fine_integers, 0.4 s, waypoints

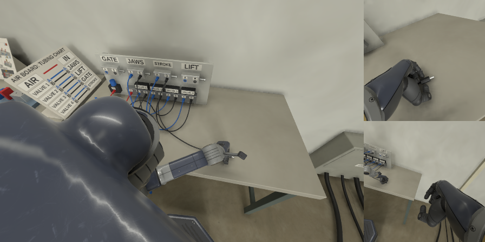R 381 -474 1271, 1 45 -90, 82 51 26, 10, tips 17 29 106, 18 64 108, 6 44 74, -10 40 66, -21 39 59. L 467 159 846, 20 -32 -93, -84 -54 0, 12, tips 18 -28 106, 18 -65 108, 6 -43 74, -10 -40 66, -21 -39 60. Base. Head 50 50. Camera 82 57 1516, 41 49 -77, 77 -64 0
38078,-47438,127085,-13311,-25458,-6035,959,1722,2935,10646,1766,6410,10807,643,4377,7380,-977,4011,6633,-2110,3897,5926,46719,15860,84627,25590,-13921,5007,1165,1759,-2779,10643,1764,-6546,10757,588,-4342,7428,-1003,-4036,6599,-2130,-3901,5958,0,0,0,8722,8716

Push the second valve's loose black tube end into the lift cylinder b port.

38088,-47459,127070,-13310,-25457,-6042,940,1724,3007,10588,1763,6403,10807,638,4405,7379,-983,4015,6640,-2152,3968,5860,46703,15924,84375,25598,-13923,4993,318,1755,-3250,10651,1883,-5718,10765,577,-4371,7381,-1006,-4044,6567,-2099,-3944,5922,-2,-3,-1,8699,8716
